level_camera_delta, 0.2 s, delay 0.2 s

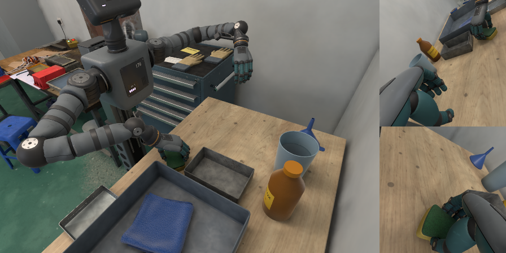R -100 601 524, 0 100 0, 95 0 33, 47, tips 16 18 124, 21 78 125, 4 81 125, -13 80 122, -28 80 109. L 180 456 827, -2 98 -21, 7 21 98, 36, tips 15 -21 124, 21 -73 126, 4 -72 126, -13 -73 121, -28 -75 109. Camera 628, -4 65 75, 100 6 0

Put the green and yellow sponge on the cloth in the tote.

R500442497500502500481t499505500i500494500m500495500r500491499l500494500 L500500500500500500501t500501500i500500500m500500500r500500501l500501500
